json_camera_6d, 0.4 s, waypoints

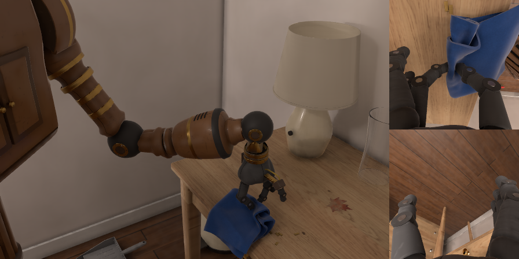R 10 478 585, 1 87 49, 27 -48 84, 126, tips 0 -75 145, 23 74 147, 0 74 147, -23 74 147. L 159 194 1019, 6 85 52, -88 29 -38, 4, tips 0 11 144, 23 -77 145, 0 -11 147, -23 -78 145. Camera 722, -1 -87 -49
{"right": {"position": [0.010, 0.478, 0.585], "rotation": [-0.964, -0.119, 0.239, 0.266, -0.475, 0.839], "gripper": 0.126, "thumb": [0.000, -0.075, 0.145], "index": [0.023, 0.074, 0.147], "middle": [0.000, 0.074, 0.147], "ring": [-0.023, 0.074, 0.147]}, "left": {"position": [0.159, 0.194, 1.019], "rotation": [0.478, 0.431, -0.765, -0.876, 0.290, -0.384], "gripper": 0.004, "thumb": [0.000, 0.011, 0.144], "index": [0.023, -0.077, 0.145], "middle": [0.000, -0.011, 0.147], "ring": [-0.023, -0.078, 0.145]}}

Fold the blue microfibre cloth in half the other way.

{"right": {"position": [0.010, 0.478, 0.585], "rotation": [-0.964, -0.119, 0.239, 0.266, -0.475, 0.839], "gripper": 0.126, "thumb": [0.000, -0.075, 0.145], "index": [0.023, 0.074, 0.147], "middle": [0.000, 0.074, 0.147], "ring": [-0.023, 0.074, 0.147]}, "left": {"position": [0.231, 0.180, 1.057], "rotation": [0.477, 0.421, -0.772, -0.878, 0.260, -0.402], "gripper": 0.000, "thumb": [0.000, -0.004, 0.137], "index": [0.023, -0.077, 0.145], "middle": [0.000, 0.013, 0.134], "ring": [-0.023, -0.078, 0.145]}}
